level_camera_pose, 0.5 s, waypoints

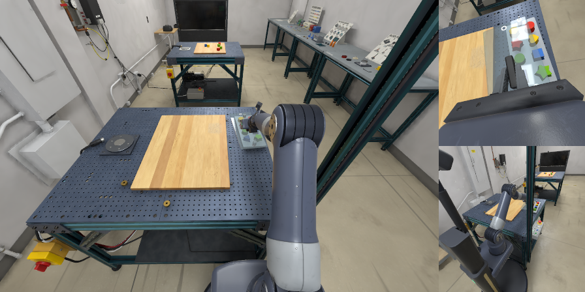R 150 546 751, -11 65 75, 99 1 14, 18. Base. Head 0 43. Camera 691, 0 68 73, 100 0 0
R538637438489565575599501514018 B500500500 E500500

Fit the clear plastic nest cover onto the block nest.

R537636438489565575599501513000 B501490499 E498500
